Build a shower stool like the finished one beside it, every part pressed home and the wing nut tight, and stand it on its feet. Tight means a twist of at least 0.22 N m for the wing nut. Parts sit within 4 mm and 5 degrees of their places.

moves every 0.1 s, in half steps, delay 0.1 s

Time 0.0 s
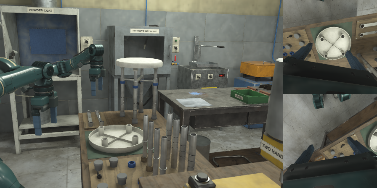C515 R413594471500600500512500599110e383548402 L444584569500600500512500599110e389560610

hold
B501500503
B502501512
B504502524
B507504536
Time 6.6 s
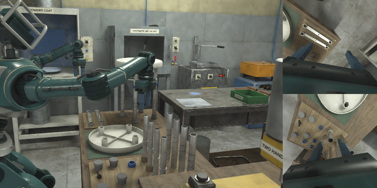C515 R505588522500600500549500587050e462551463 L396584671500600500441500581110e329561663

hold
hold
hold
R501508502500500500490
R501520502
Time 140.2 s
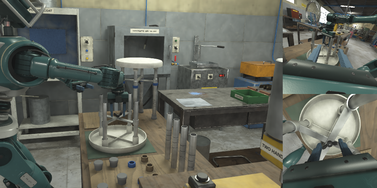C515 R470619579500600499598500522054e467551505 L421592626568500427427501432056e318554662

R500500500500490500500
R500500500
hold
R500500500500500500460
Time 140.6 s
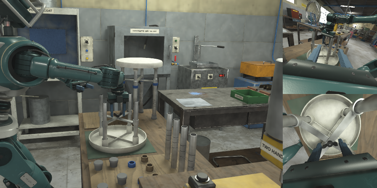C515 R470619579500600500595500531054e467551505 L421591627568500427427501432056e318554662

R500500500500500500460
R500500500500500500460
R500500500500500500460
R500500500500500500490
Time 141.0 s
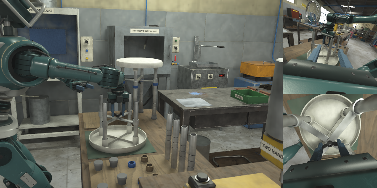C515 R470619579500600500595500531044e467551505 L421592627568500427427501432056e318554662

R500500500500500500490
R500500500500500500490
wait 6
R500502500500504500500
R500502500500522500500
R500502500500546500500
R500502500500574500500
R500502500500594500500
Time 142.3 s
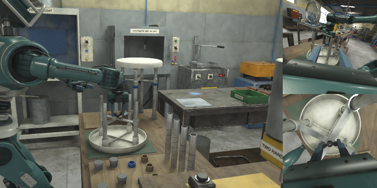C515 R470619579500600500599500515044e467551505 L421591627568500427427501432056e318554662

R500502500500602500500
R500502500500606500500
R500502500499606498500
R500500500499606498500
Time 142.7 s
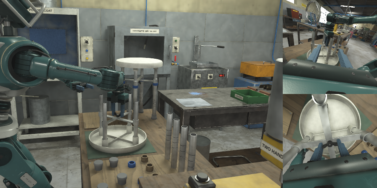C515 R470619579500600500583500445044e466553505 L421592627568500427427501432056e318554662

R500500500500606500500e500502500
R500500500499608498500
R502500499499608498500
R502502499500606500500
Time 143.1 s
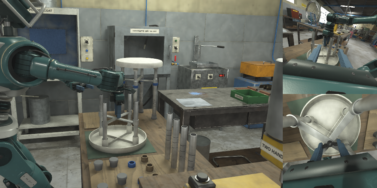C515 R470619579500600500520500402044e466554504 L421592627568500427427501432056e318554662

R502500499499606498500
R500500500497606499500
R500500500498606501500
R500500500500602500500
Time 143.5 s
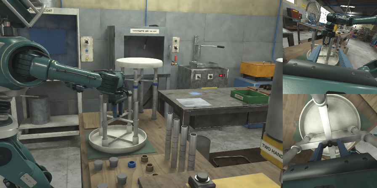C515 R470619579500600500445500417044e466556504 L421592627568500427427501432056e318554662

R500500500500584500500
R499500498500562500500
R499500498500532500500
hold
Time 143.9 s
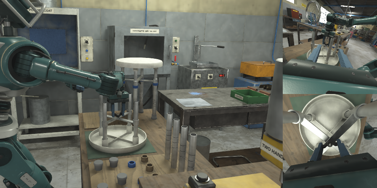C515 R469619579500600500406500465044e465558504 L421592627568500427427501432056e318554662

R500500500498502501500
hold
hold
R499500498500500500515
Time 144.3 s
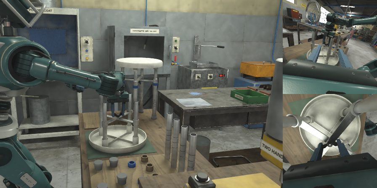C515 R469619579500600500405500469044e465558504 L421592627568500427427501432056e318554662

R499500498500500500510
hold
hold
hold
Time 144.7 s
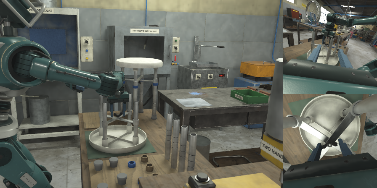C515 R469619579500600500405500470054e465558504 L421592627568500427427501432056e318554662

hold
R500500500500496500500
R500500500500478500500
R501500502500454500500
R501500502500426500500
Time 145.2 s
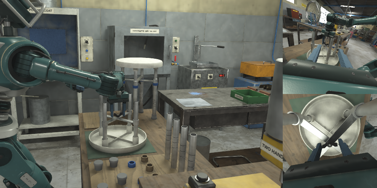C515 R469619579500600500409500459054e465558504 L421592627568500427427501432056e318554662

R498500501500406500500e504484503
R500500500500396500500
R500500500500394500500
R500500500500394500500
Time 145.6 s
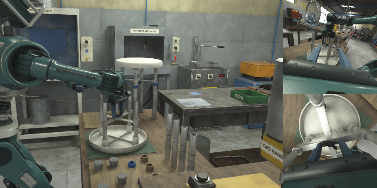C515 R470619579500600499456500410054e466556505 L421591627568500427427501432056e318554662

R500498500500394500500
R502498499501394502500
R500500500501394502500
R500502500500394500500
